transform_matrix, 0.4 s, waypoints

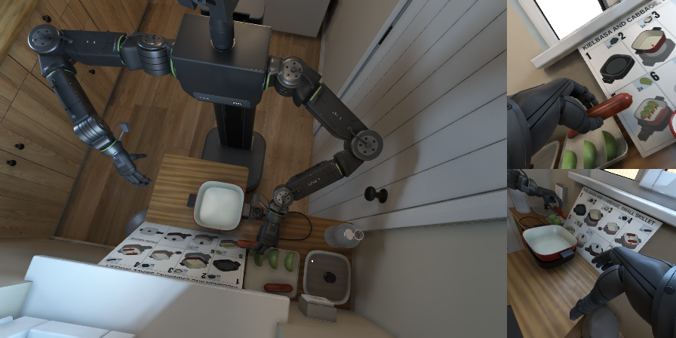R 382 -227 195, -17 38 -91, 91 41 0, 81, tips 13 -10 103, 18 89 104, 3 89 105, -10 90 102, -24 88 86. L 575 198 141, 44 -25 -86, -89 -1 -46, 20, tips 13 -23 104, 20 -55 105, 5 -57 105, -9 -36 47, -18 -35 43. Base. Camera 581 132 1007, -30 1 -95, -15 99 6
right matrix: -0.367 0.914 -0.172 0.382 0.830 0.406 0.382 -0.227 0.419 -0.003 -0.908 0.195; gripper: 0.081; thumb: 0.013 -0.010 0.103; index: 0.018 0.089 0.104; middle: 0.003 0.089 0.105; ring: -0.010 0.090 0.102; little: -0.024 0.088 0.086
left matrix: -0.106 -0.890 0.444 0.575 -0.968 -0.009 -0.251 0.198 0.227 -0.456 -0.860 0.141; gripper: 0.020; thumb: 0.013 -0.023 0.104; index: 0.020 -0.055 0.105; middle: 0.005 -0.057 0.105; ring: -0.009 -0.036 0.047; little: -0.018 -0.035 0.043
base: 0.000 0.000 0.000

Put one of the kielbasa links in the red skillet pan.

right matrix: -0.367 0.914 -0.172 0.382 0.831 0.405 0.382 -0.227 0.419 -0.002 -0.908 0.195; thumb: 0.013 -0.011 0.103; little: -0.023 0.087 0.086
left matrix: -0.078 -0.905 0.417 0.507 -0.964 -0.039 -0.265 0.064 0.256 -0.423 -0.869 0.126; gripper: 0.006; thumb: 0.015 -0.040 0.099; index: 0.019 -0.047 0.102; middle: 0.005 -0.049 0.102; ring: -0.009 -0.035 0.047
